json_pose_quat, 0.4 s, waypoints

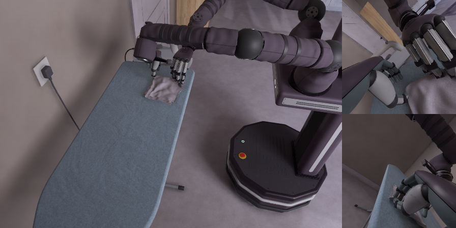R 602 200 905, 10 50 -86, 10 85 51, 0, tips 15 39 137, 21 52 140, 4 50 139, -13 48 136, -28 50 121. L 731 178 917, 9 -17 -98, -4 98 -17, 36, tips 15 -16 140, 21 -68 140, 4 -68 141, -13 -68 136, -27 -71 120. Camera 437 1115 1622, 16 -69 -71, -97 -22 -1
{"right": {"position": [0.602, 0.200, 0.905], "rotation": [0.034, 0.059, 0.962, 0.263], "gripper": 0.000, "thumb": [0.015, 0.039, 0.137], "index": [0.021, 0.052, 0.140], "middle": [0.004, 0.050, 0.139], "ring": [-0.013, 0.048, 0.136], "little": [-0.028, 0.050, 0.121]}, "left": {"position": [0.731, 0.178, 0.917], "rotation": [0.044, -0.023, 0.995, -0.086], "gripper": 0.036, "thumb": [0.015, -0.016, 0.140], "index": [0.021, -0.068, 0.140], "middle": [0.004, -0.068, 0.141], "ring": [-0.013, -0.068, 0.136], "little": [-0.027, -0.071, 0.120]}}

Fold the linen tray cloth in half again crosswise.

{"right": {"thumb": [0.017, 0.049, 0.134], "index": [0.020, 0.043, 0.137], "middle": [0.004, 0.048, 0.138]}, "left": {"position": [0.727, 0.211, 0.938], "rotation": [0.056, -0.073, 0.994, -0.055], "ring": [-0.013, -0.069, 0.136]}}
